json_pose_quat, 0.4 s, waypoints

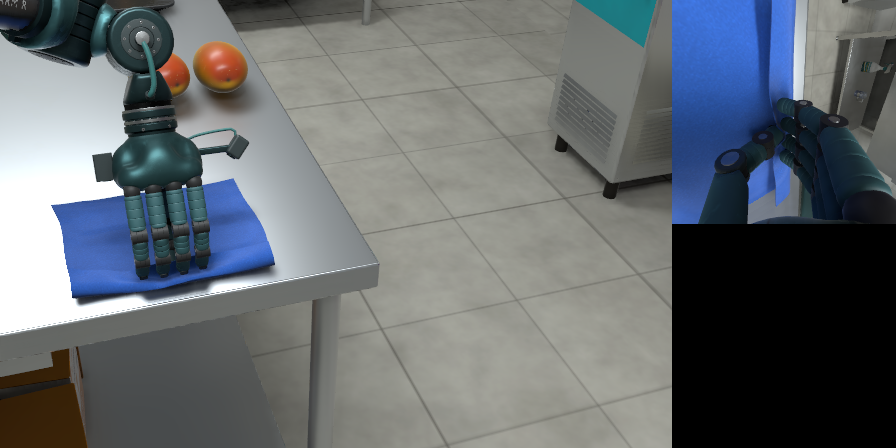R 297 -454 926, -50 0 -87, -87 0 50, 0, tips 0 -11 146, 35 1 147, 12 4 149, -12 4 148, -35 1 147. Camera -513 -343 1566, 75 -29 -59, -33 -94 4
{"arm": {"position": [0.297, -0.454, 0.926], "rotation": [0.182, 0.682, -0.685, -0.183], "gripper": 0.000, "thumb": [0.000, -0.011, 0.146], "index": [0.035, 0.001, 0.147], "middle": [0.012, 0.004, 0.149], "ring": [-0.012, 0.004, 0.148], "little": [-0.035, 0.001, 0.147]}}

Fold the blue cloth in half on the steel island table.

{"arm": {"position": [0.346, -0.454, 0.929], "rotation": [0.189, 0.680, -0.682, -0.192], "thumb": [0.000, 0.002, 0.141], "index": [0.035, -0.003, 0.145], "middle": [0.012, -0.004, 0.145], "ring": [-0.012, -0.003, 0.145], "little": [-0.035, -0.003, 0.145]}}
